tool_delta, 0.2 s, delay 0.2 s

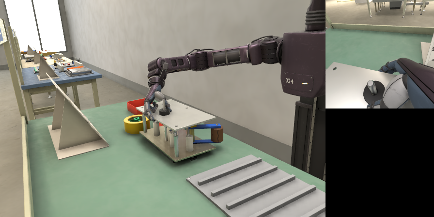R -24 306 909, 49 73 -48, -85 28 -45, 58, tips 9 7 104, 20 82 105, 4 73 104, -8 36 46, -18 35 42. Base. Camera 445, -2 30 95, 100 7 0

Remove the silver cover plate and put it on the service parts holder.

R505496493501500501485t512553478i497466497m501476494r500500500l500500500 B500500500
